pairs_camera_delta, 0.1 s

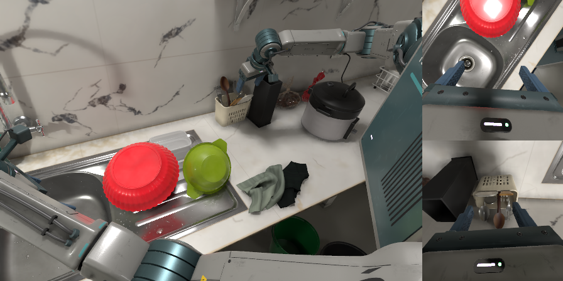R 142 -211 994, -17 44 88, -86 37 -35, 77. L -345 118 556, 17 40 90, 84 42 -35, 110. Camera 1523, 9 -74 -67

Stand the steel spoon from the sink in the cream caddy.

R: position x=+4 y=+10 z=-19 rotation rx=-0.2 ry=+0.0 rz=-0.1 grip=+11 | L: position x=+0 y=+0 z=+0 rotation rx=+0.1 ry=+0.0 rz=+0.0
